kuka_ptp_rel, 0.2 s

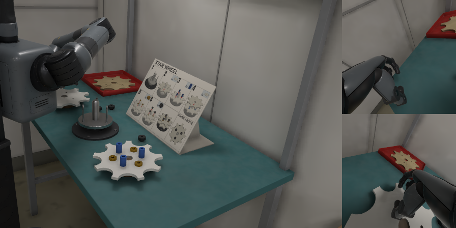R joints 109 13 -99 80 -108 66 -66, 500 189 925, 3 17 -99, 98 -21 0, 21, tips 17 20 108, 26 72 109, 6 44 75, -13 40 66. L joints 86 121 -106 124 -119 42 -102, 451 414 929, 11 -15 -98, -80 -60 0, 21, tips 17 -20 108, 26 -72 109, 6 -44 75, -13 -40 67. Torso joints 636. Base. Camera -675 -989 1539, 82 40 -41, 48 -87 9

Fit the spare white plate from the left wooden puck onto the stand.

R: PTP_REL {A1 -0.09, A2 0.12, A3 -0.04, A4 -0.01, A5 0.00, A6 -0.12, A7 -0.09}
R: GRIP(21.1)
L: PTP_REL {A1 0.06, A2 -0.36, A3 0.07, A4 -0.13, A5 -0.03, A6 0.21, A7 0.20}
SET_base({forward -42.3, left 2.2, turn_left -6.28})
